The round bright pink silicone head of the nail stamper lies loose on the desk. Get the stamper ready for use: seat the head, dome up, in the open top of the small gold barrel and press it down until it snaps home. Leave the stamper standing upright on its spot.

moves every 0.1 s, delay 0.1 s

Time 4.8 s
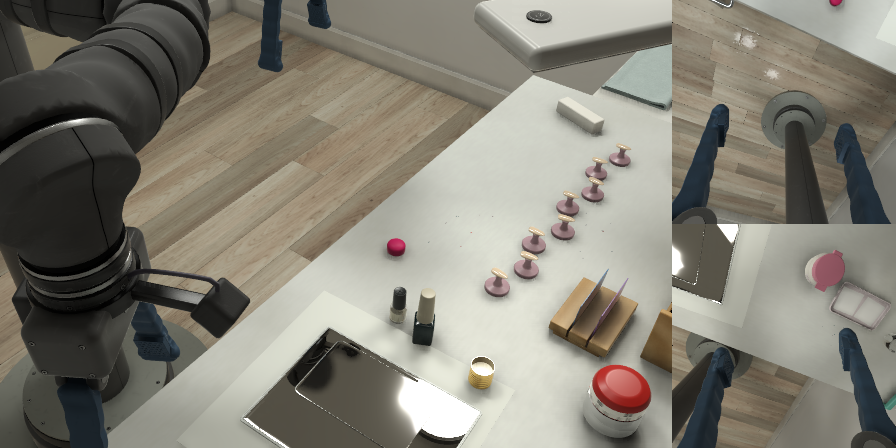C542 R462621328500600499493499400124e458573410 L487614473501600502454502411124e471562556

hold
Re499506499
Re496516496
Re494524494
Re492527492
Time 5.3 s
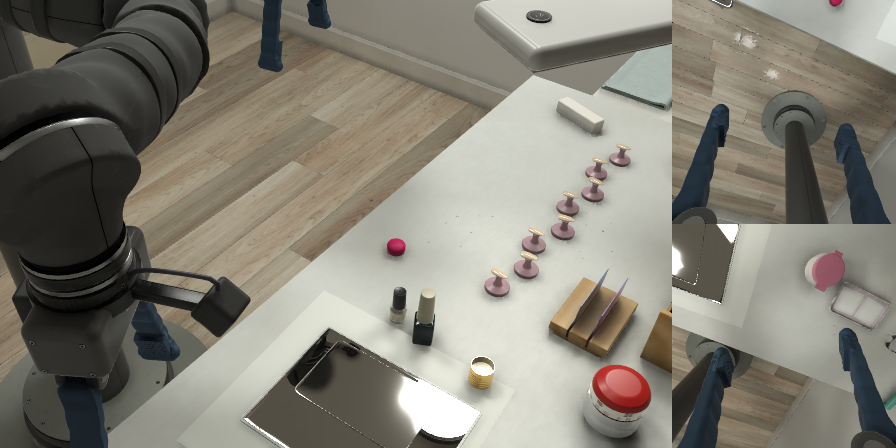C542 R462621328500600499493499400124e457577409 L487614473501600502454502411124e471562556

R503502504500500499460
R509504512500500498460
R516508523500500496460
R524512535500500496471
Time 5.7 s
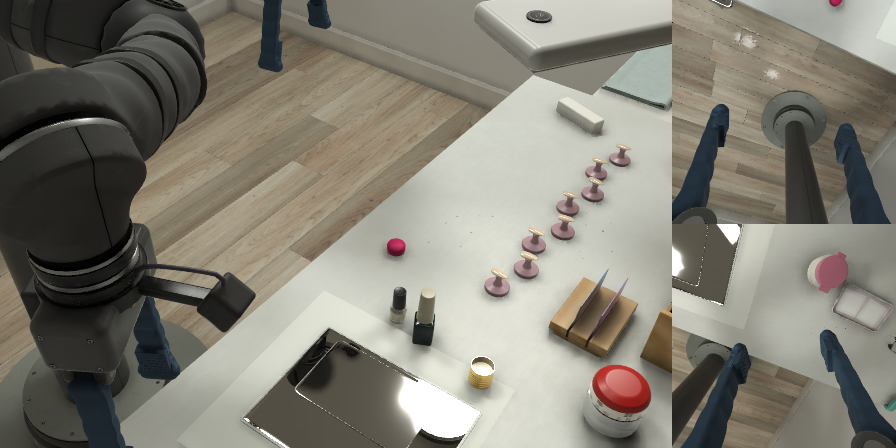C542 R465622331502600499493499400084e456583411 L487614473501600502454503411124e471562556

R528515544500500496500e498525539
R531518551500500496500
R532520555500500495500
R533522557500500495500
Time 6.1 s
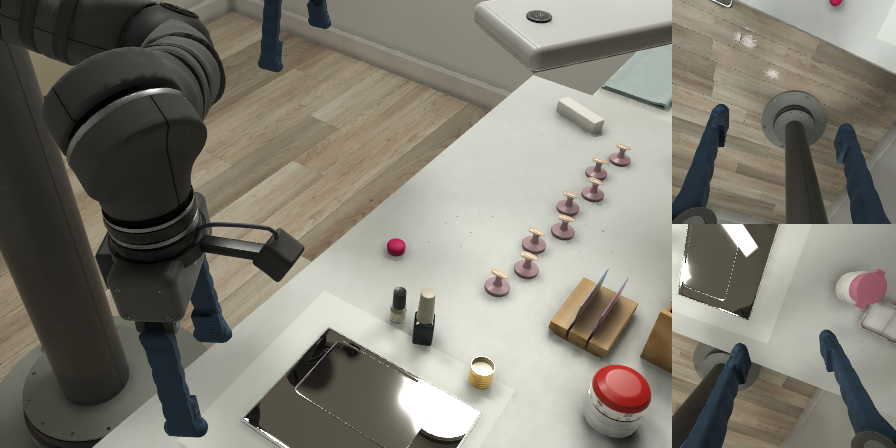C542 R475628348507600498493498400063e455592426 L487614473501600502454503411124e471562556

R534522557501500495500
R533522556501500495500
R533520556501500495500
R532517558500500495500
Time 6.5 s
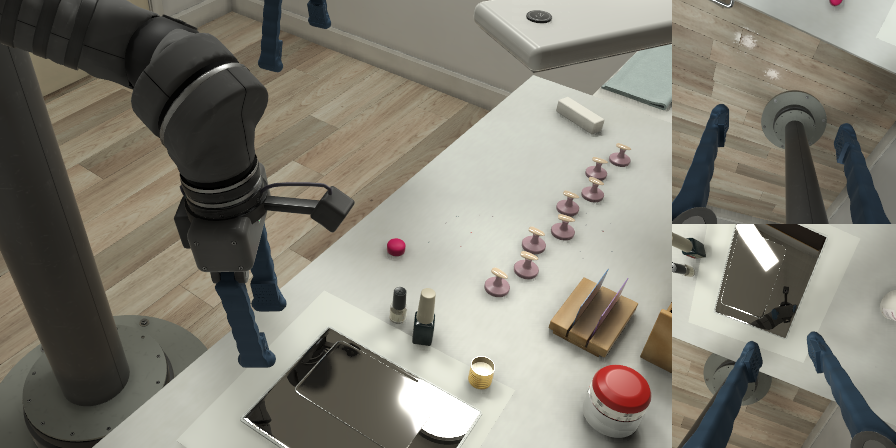C542 R485635365512599498492498400055e451600437 L487614473501600502454503411124e471562556

R533513560500500495500e475531527
R533510560500500495500e471537514
R533508560501499496500e470539502
R533506559501499496500
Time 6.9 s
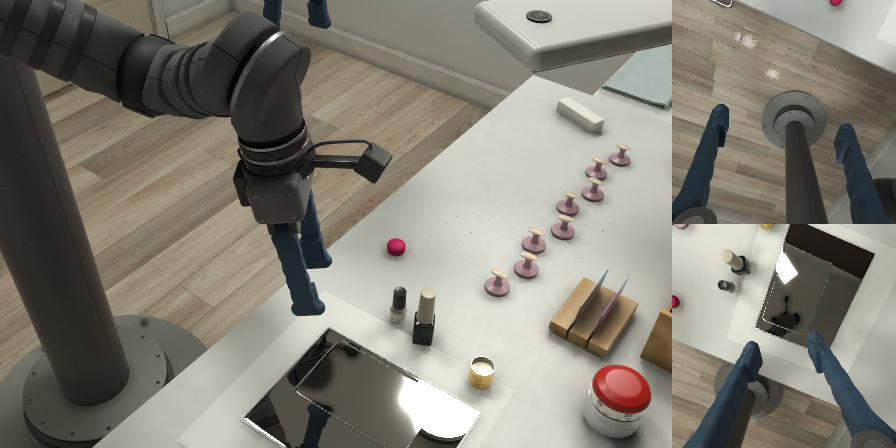C542 R497639388518598496492498400055e440615447 L487614473501600502454503411124e471562556

R534506560501499495500
R535506560501500495500
R534508561501500495500e485516497
R533509559501500495500e489512498
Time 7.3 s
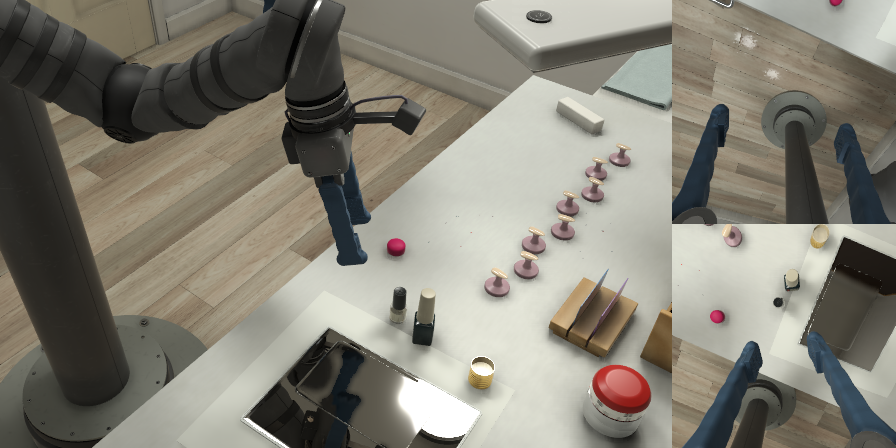C542 R509641409522597496492498400055e433622447 L487614473501600502454503411124e471562556

R532513557501500495500e490511495
R532520553500500494500e491510493
R530530546500500495500e491510492
R524537536e491510492
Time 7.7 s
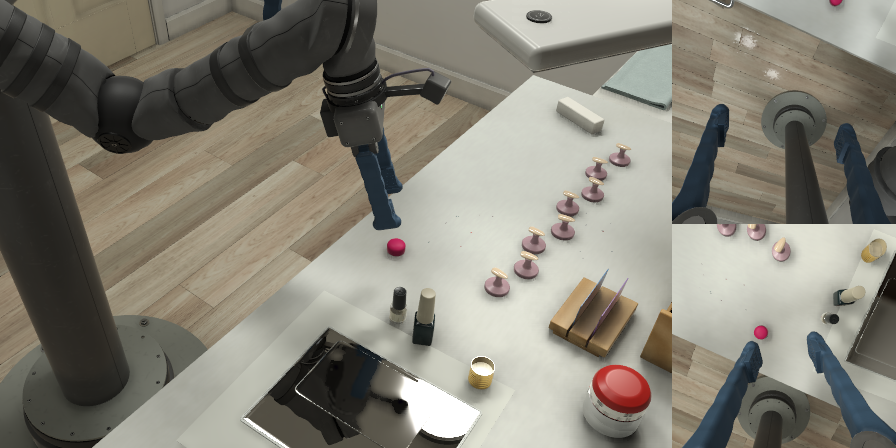C542 R519646426526596496492498400055e431625446 L487614473501600502454503411124e471562556

R518537523501500497500e492509490
R510533512e492509490
R505524505e493507494
R502513500
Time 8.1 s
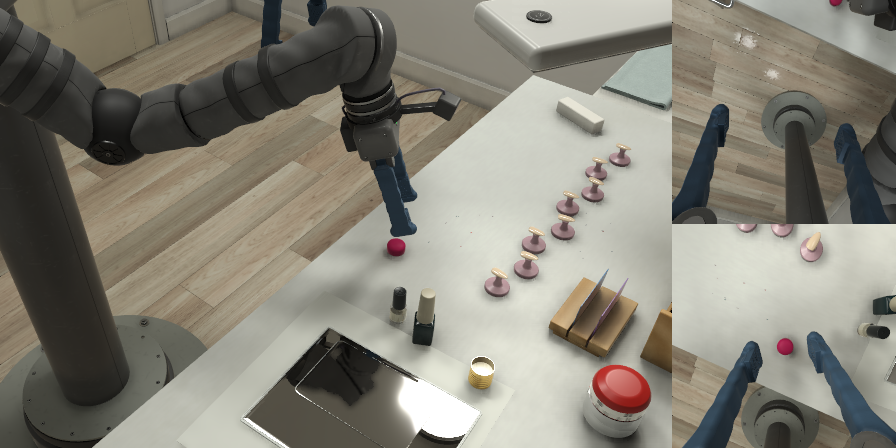C542 R524659435528596496492498400055e428628442 L487614473501600502454503411124e471562556

hold
hold
hold
hold
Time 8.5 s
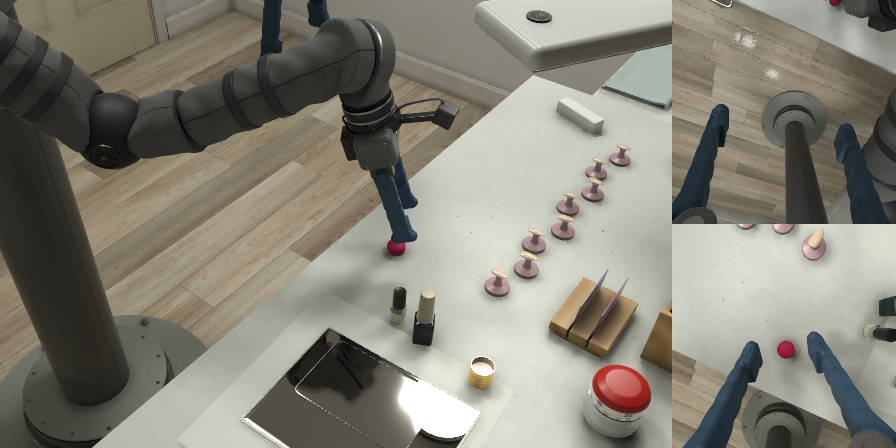C542 R524661434529596496492499400055e428629442 L487614473501600502454502411124e471562556

hold
R500507500
R499514501
R497522502
R497525502
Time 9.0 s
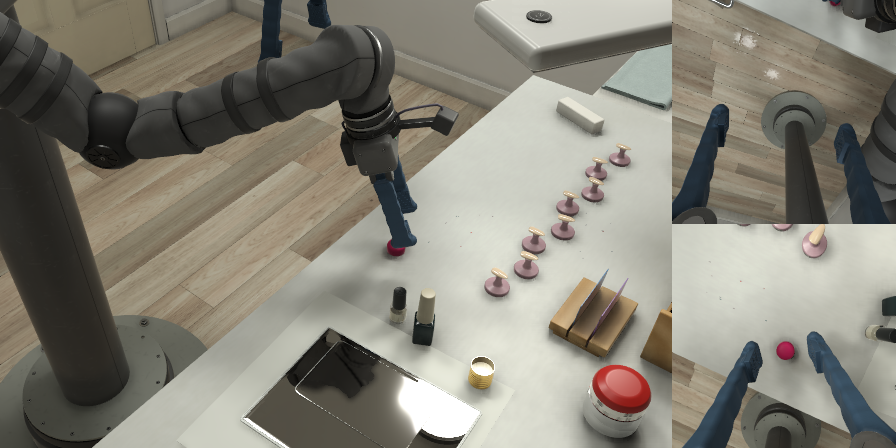C542 R524664435529596497492499400055e427629443 L487614473501600502454502411124e471562556

R497524501
R498521501
R500515500
R501509500
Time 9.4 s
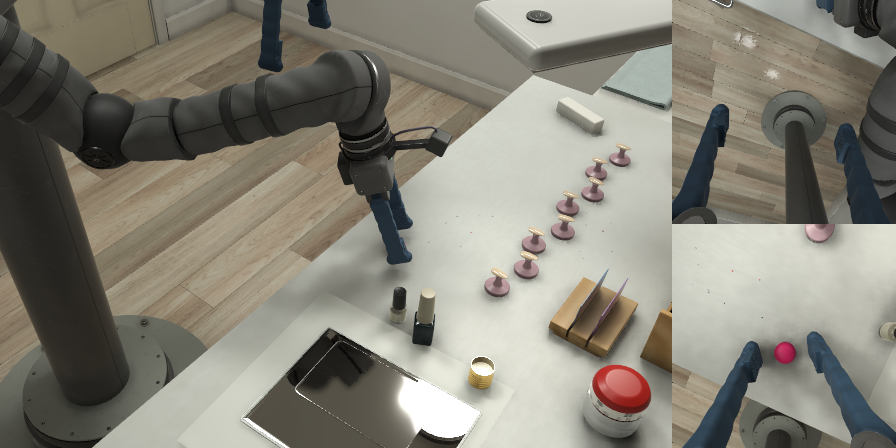C542 R523672435529596497492499400055e424631445 L487614473501600502454503411124e471562556

R501504499
hold
hold
R500501500500500500467
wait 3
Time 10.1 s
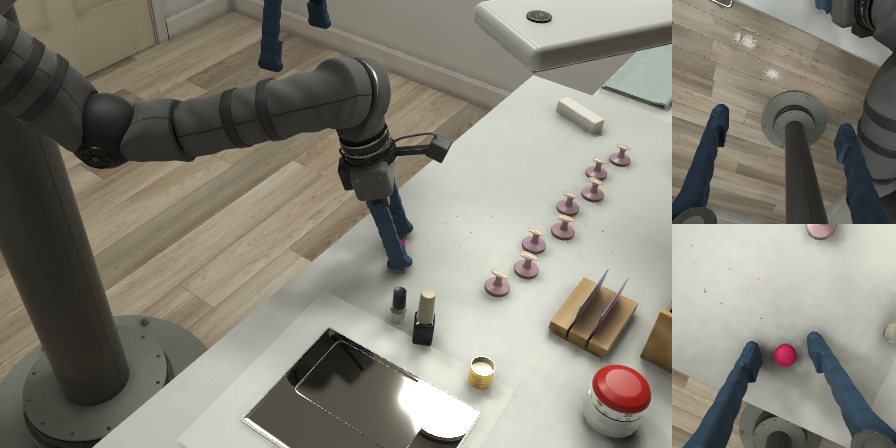C542 R524673435529596497492499400055e424631445 L487614473501600502454502411124e471562556

hold
hold
R500498500
R500492499e501500495
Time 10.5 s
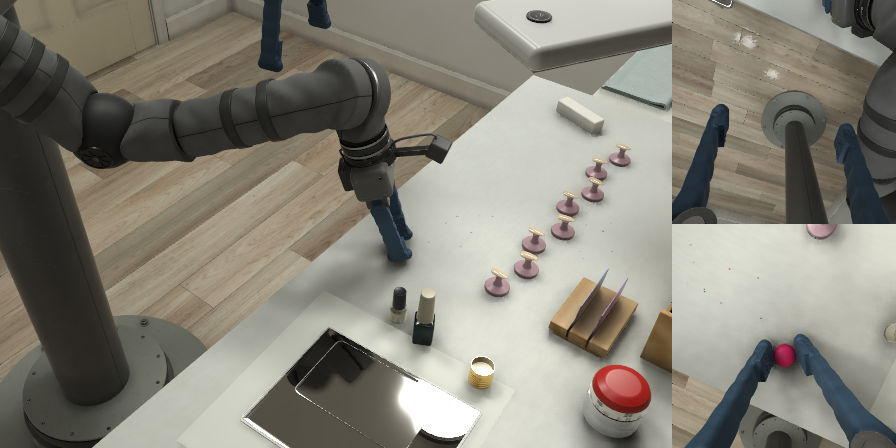C542 R524673435529596497492499400025e424631445 L487614473501600502454502411124e471562556

R500484499e503499493
R500476499
R501472501
R501478501
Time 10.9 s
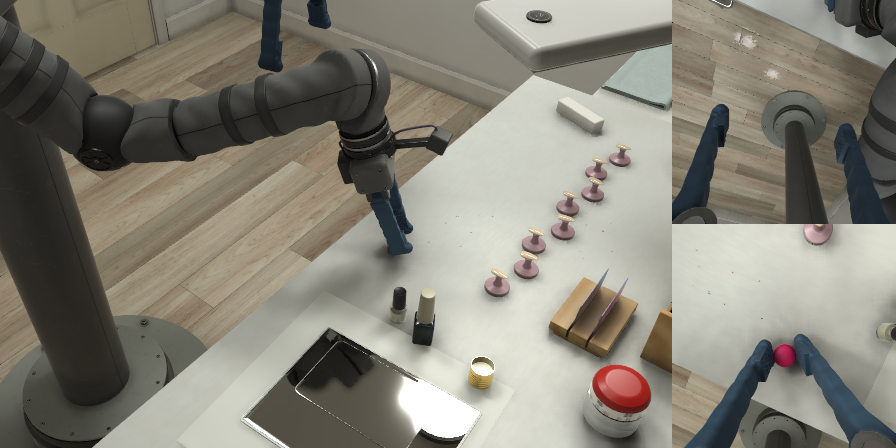C542 R524668435529596496492499400025e425630444 L487614473501600502454502411124e471562556

hold
hold
hold
hold
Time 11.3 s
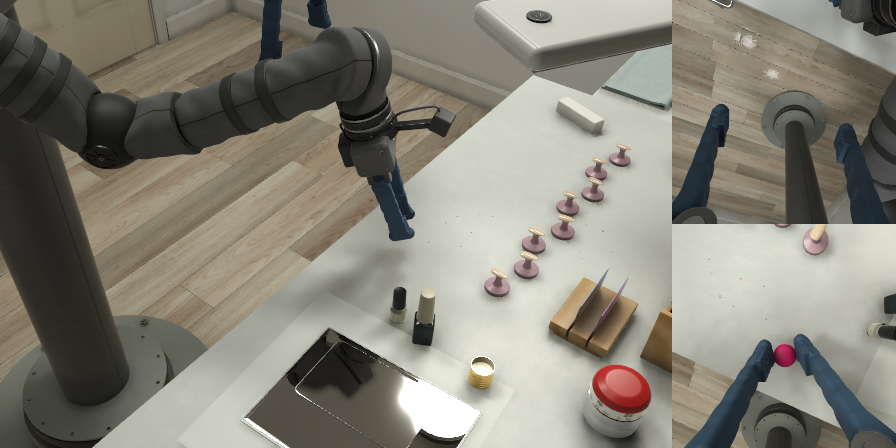C542 R524663435529596497492499400025e426629443 L487614473501600502454502411124e471562556

R503491494500501498500
R506482487500502497500
R510473477499503496500e509495487
R514469468499504495500e513492481
R518469457499504495500e516489476
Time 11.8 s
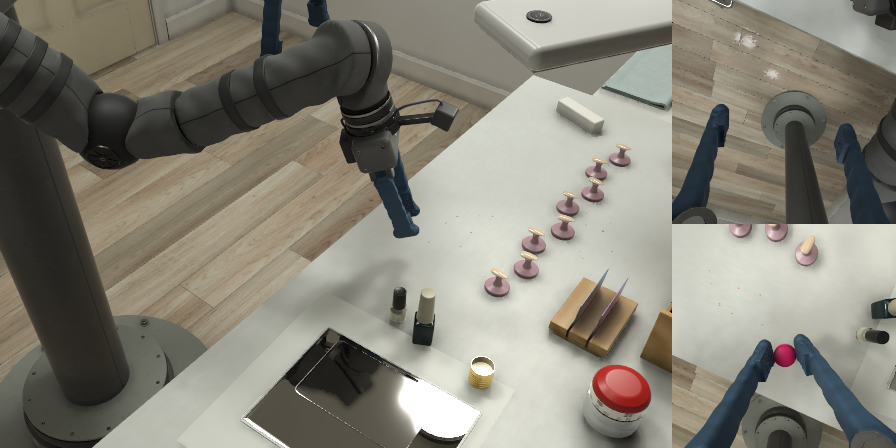C542 R526657430533594495490499401025e429628440 L487614473501600502454502411124e471562556

R522473448499504495500e518486474
R523482441499504495500e518485473
R524490436499504495500e516485473
R524495435499504495500e515485473
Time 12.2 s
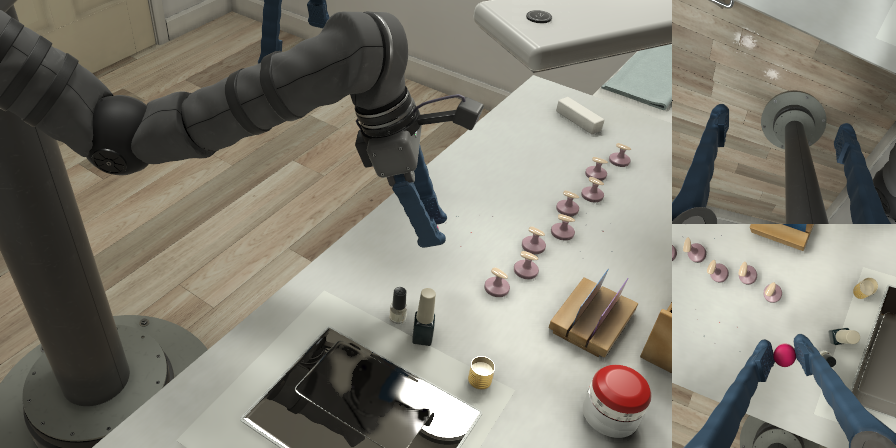C542 R534649412538592493485498401025e435623430 L487614473501600502454502411124e471562556

R525498435499504494500e514483474
R524502437499504494500e513483475
R523507441499504494500e511484477
R518516452499503494500
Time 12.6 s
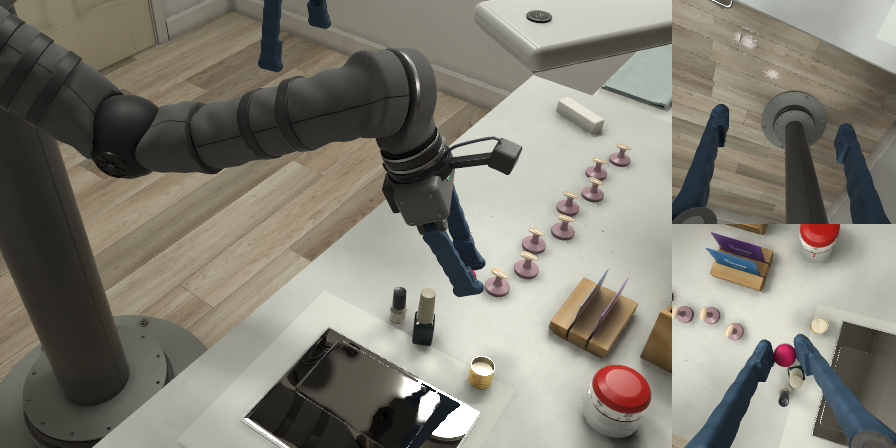C542 R542648390542590490480499402025e441616421 L487614473501600502454502411124e471562556

R513524465499503495500
R507527480499502496500
R504523490
R501516497
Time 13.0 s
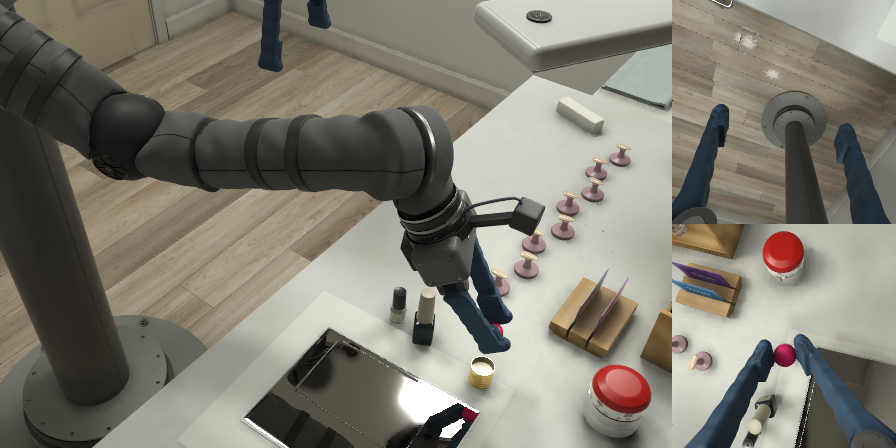C542 R546655378546588489477499403025e441615418 L487614473501600502454503411124e471562556

hold
hold
hold
hold
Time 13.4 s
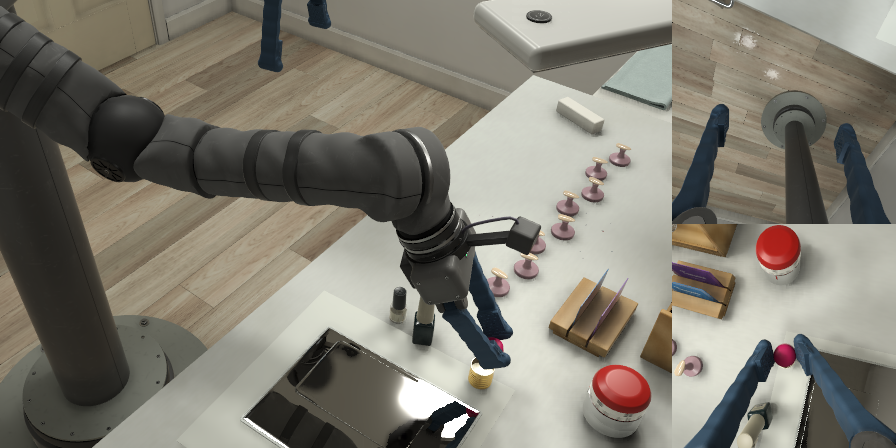C542 R547659378547587488477499403025e441616419 L487614473501600502454502411124e471562556

R500505501
R500510502
R500513503e501500508
R500512502e501500509
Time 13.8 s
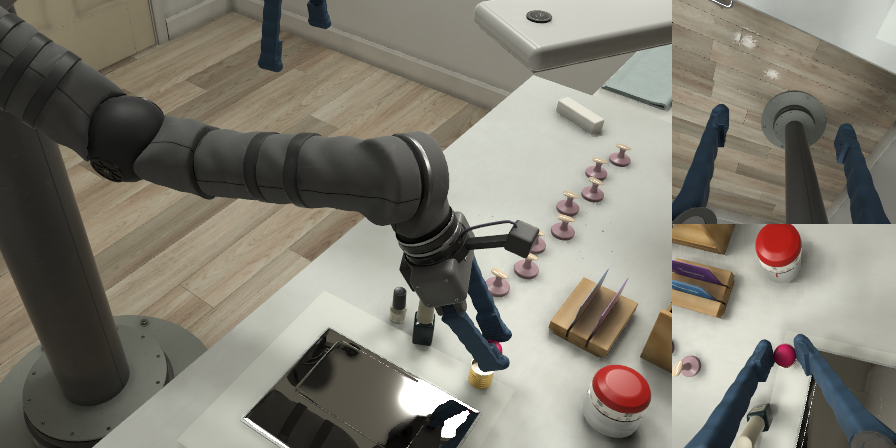C542 R547661378547587488477499403025e441616420 L487614473501600502454503411124e471562556

R500509502
R499507501
hold
hold
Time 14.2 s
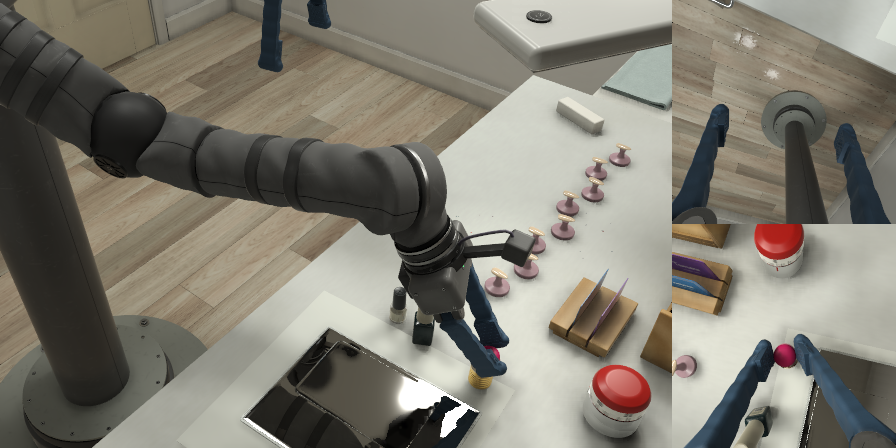C542 R546664378547587488477499403025e441616422 L487614473501600502454503411124e471562556

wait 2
R499503500
R498505499
R498506500
R497505500
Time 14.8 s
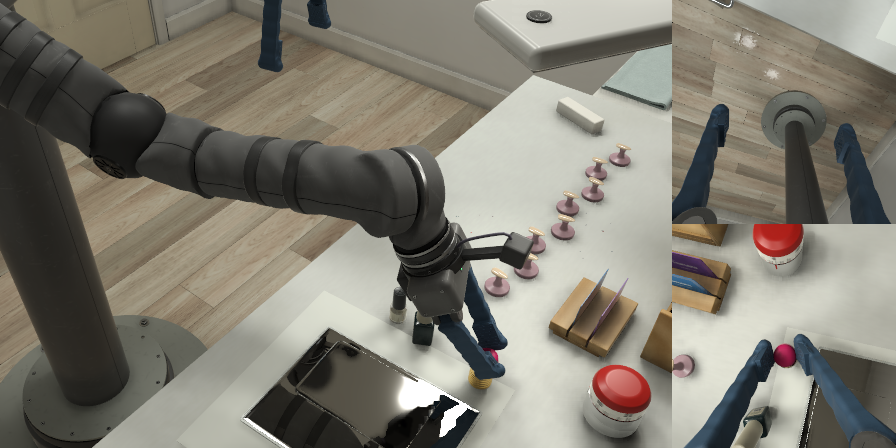C542 R546665378547587488477499403025e440617422 L487614473501600502454502411124e471562556

R496504501
R496503501500500501500
R497503501501500503500
R498504501502500507500
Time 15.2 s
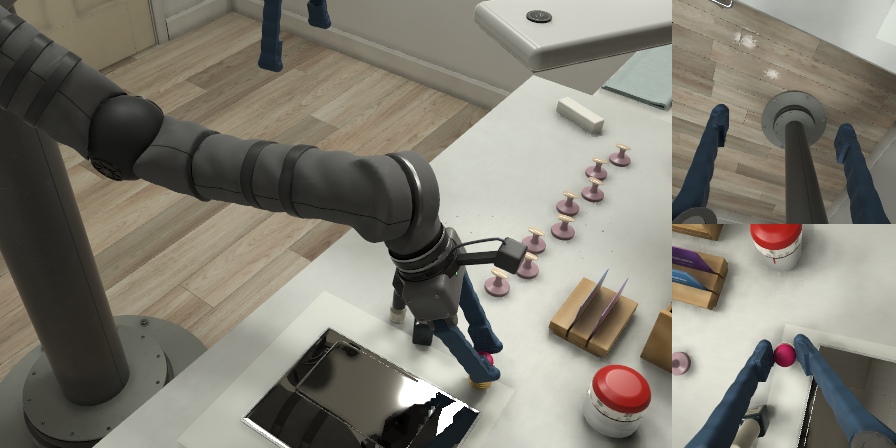C542 R545666379547588488477499403025e440617422 L487614473501600502454502411124e471562556

R500504500502500510500
R501505500503500512500
R501506499503500512500
R501507499503500511500
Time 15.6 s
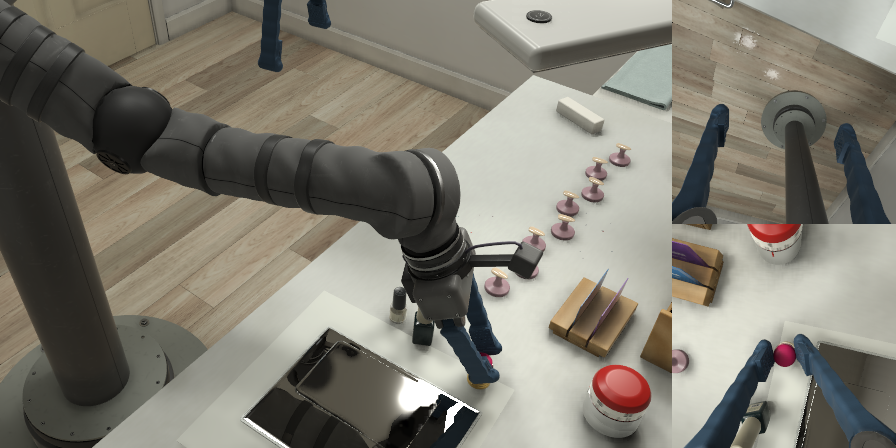C542 R545667379536593490477499403025e446609417 L487614473501600502454503411124e471562556

R500506499502500508500
hold
hold
hold
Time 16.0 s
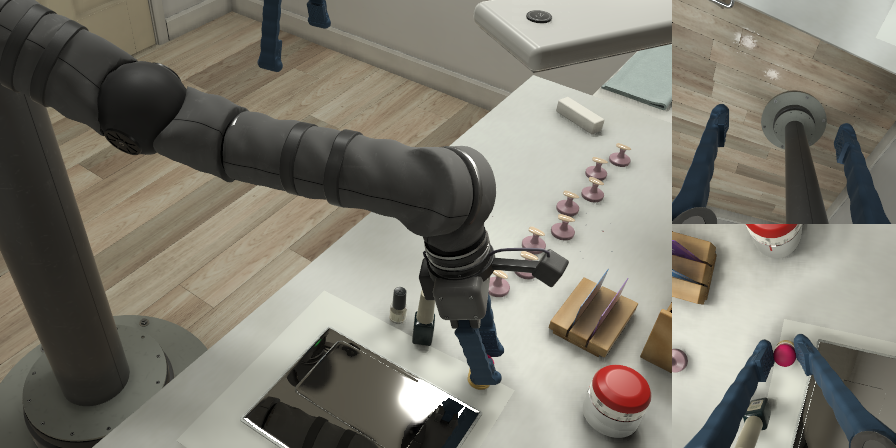C542 R545667378528596492477499403025e449602413 L487614473501600502454503411124e471562556

hold
R499505500500500500515
R499505500500500500514
hold
hold
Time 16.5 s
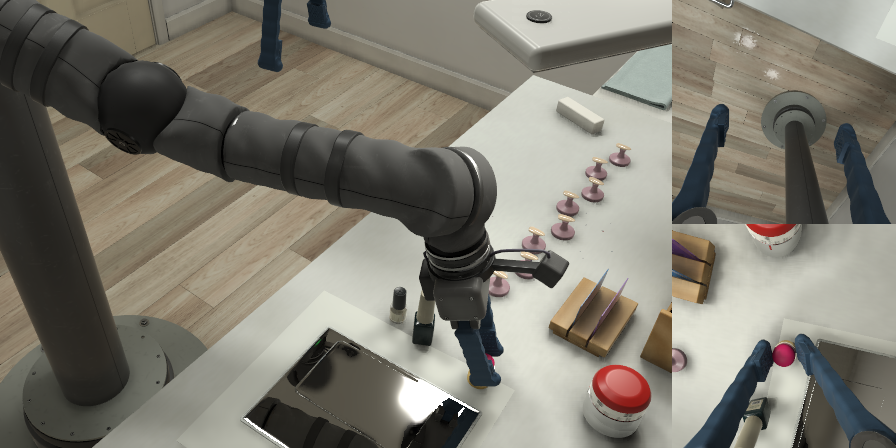C542 R545668378528596492477499403036e449602413 L487614473501600502454502411124e471562556

R501498500
R501492500
R502485500
R503481498
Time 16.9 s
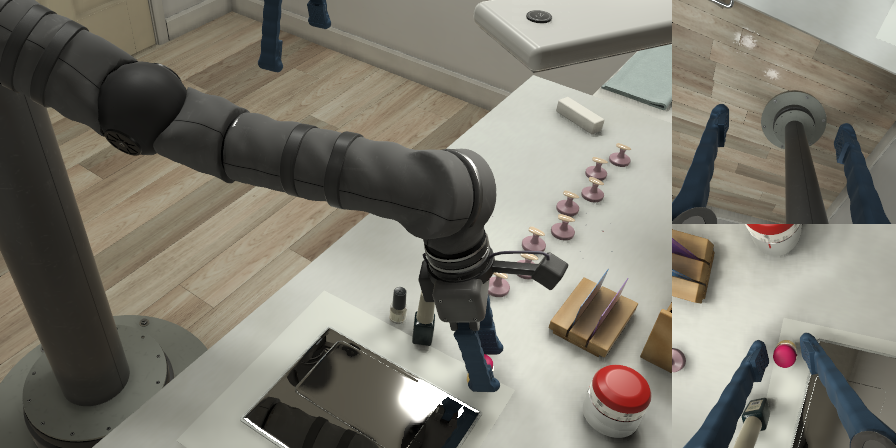C542 R545667378528596492477499403039e449602414 L487614473501600502454502411124e471562556

R505482497
R504489497
hold
hold
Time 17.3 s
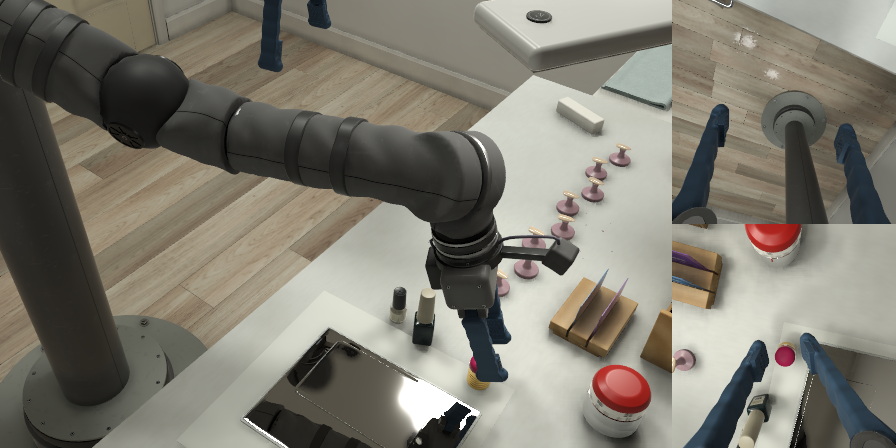C542 R546662378528596492477499403039e450599413 L487614473501600502454502411124e471562556

R500499499
hold
hold
R500500500500500500461
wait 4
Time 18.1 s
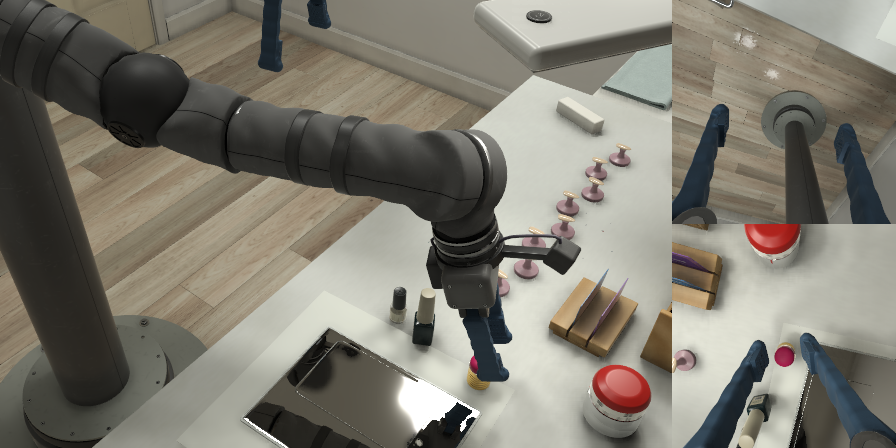C542 R546662377528596492477499403034e450599413 L487614473501600502454502411124e471562556

hold
hold
hold
R499501500
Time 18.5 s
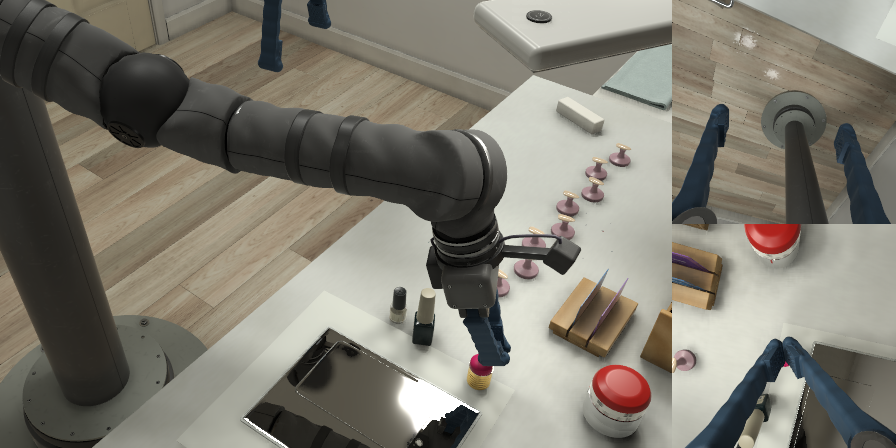C542 R546662377528596492477499403000e450599413 L487614473501600502454502411124e471562556

R498503501
R498505501
R499508501
R500510501
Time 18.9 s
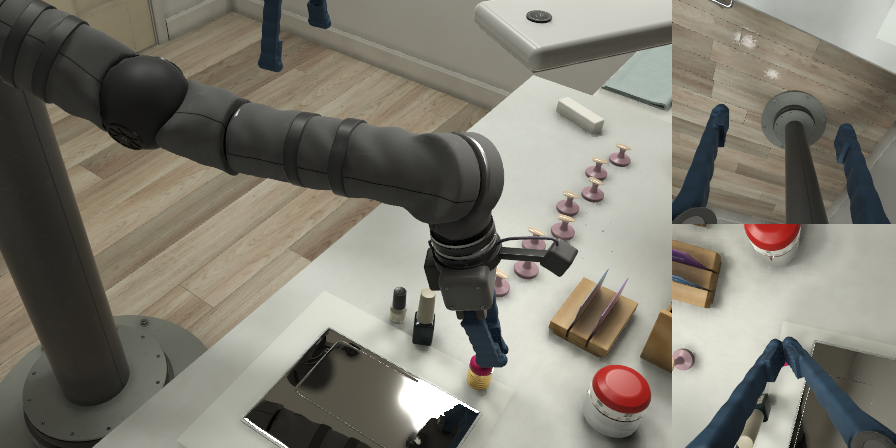C542 R546663377528596492477499403000e450600413 L487614473501600502454502411124e471562556

R500512501
R500512500
R500515500
R500513500
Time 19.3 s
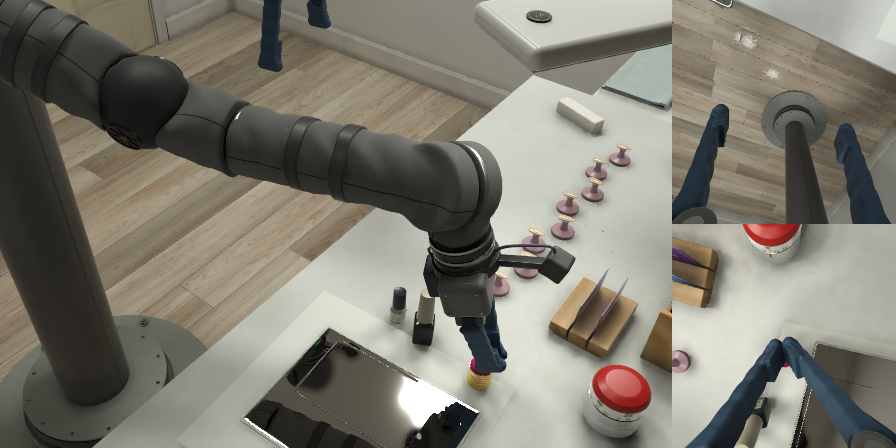C542 R546666377529595492477499403000e450600413 L487614473501600502454502411124e471562556

hold
hold
hold
R500496500500500500540
R500480501500500500540
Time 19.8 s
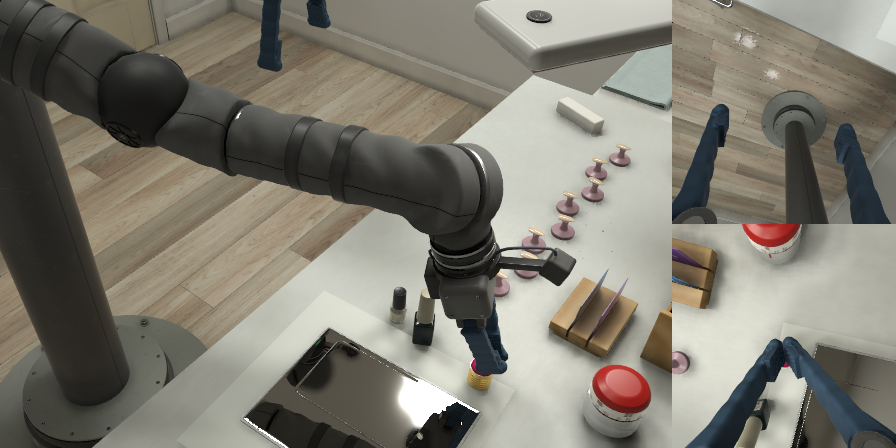C542 R546666377528596492477499403000e450599413 L487614473501600502454502411124e471562556

R497466501499500500540e497507504
R491459502499500500540
R481464504500500500540
R475472507501500500540
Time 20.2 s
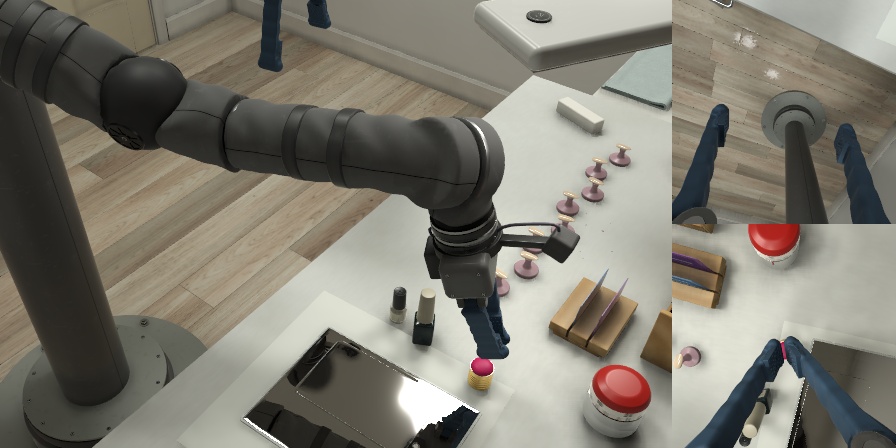C542 R545655378529595492477498403026e448603415 L487614473501600502454502411124e471562556

R480482506501500500530
R489492503500500501500
hold
hold
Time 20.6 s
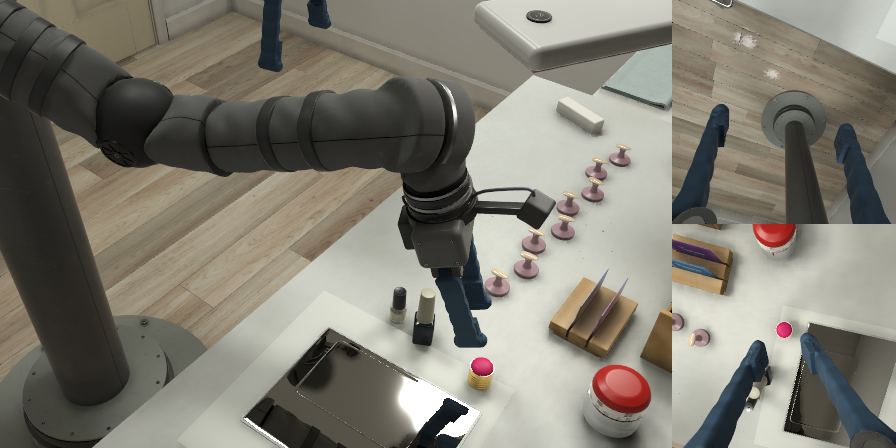C542 R539649379529595492477499403040e445609416 L487614473501600502454502411124e471562556

hold
R500500500
hold
hold
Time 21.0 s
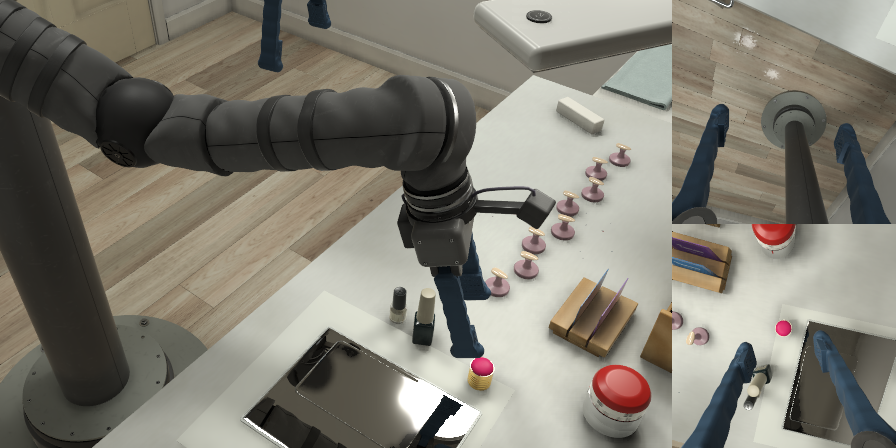C542 R539649379528596492477499403070e446608416 L487614473501600502454502411124e471562556

hold
hold
hold
hold
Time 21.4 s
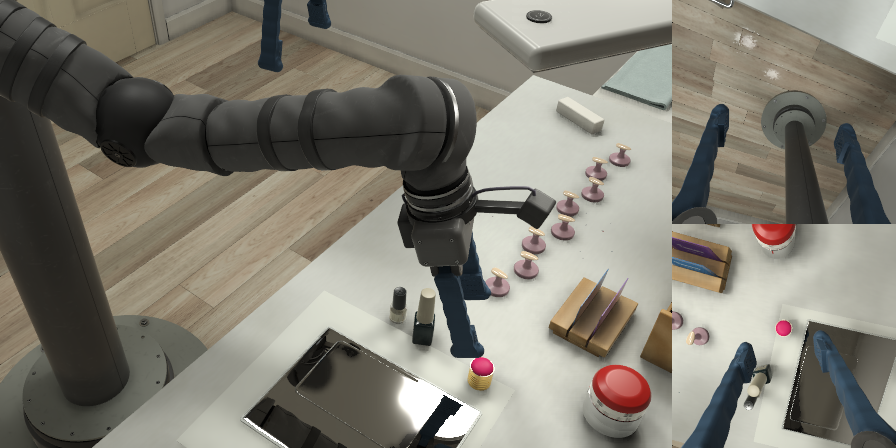C542 R539649380528596492477499403070e446608416 L487614473501600502454502411124e471562556

hold
hold
hold
hold
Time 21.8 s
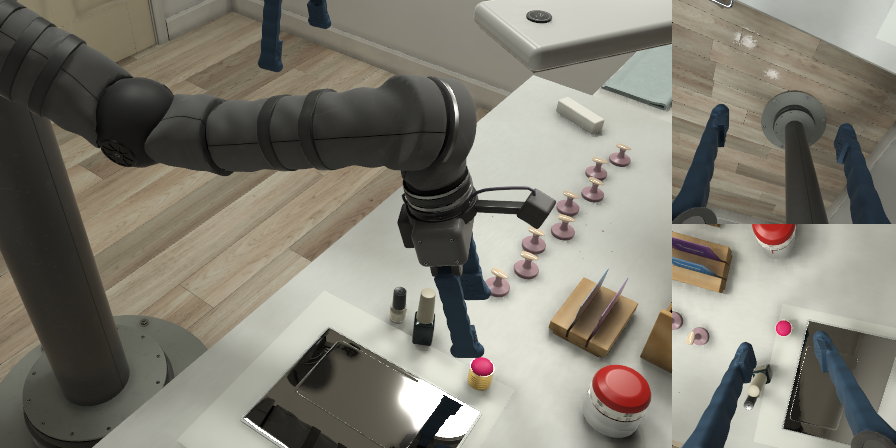C542 R539649380528596492477499403070e446608416 L487614473501600502454502411124e471562556

done
